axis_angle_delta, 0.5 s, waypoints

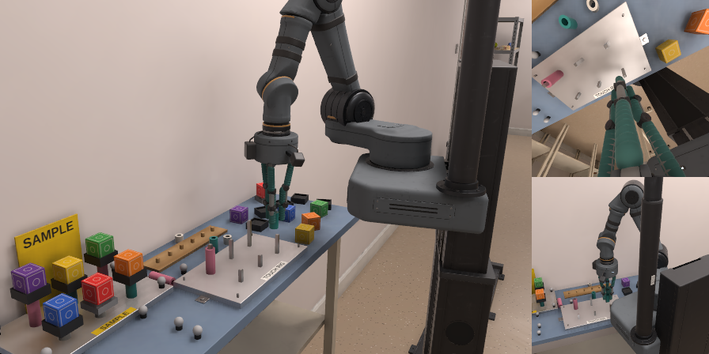R 334 86 117, 1 0 -100, 0 -100 0, 19. Base. Camera 46 1133 543, 27 -92 -29, -96 -28 0

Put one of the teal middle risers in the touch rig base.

position: -0.5 -1.1 -1.2; rotation: 0.04 0.82 0.56 0.9; gripper: 0.0
base: 0.0 0.0 0.0
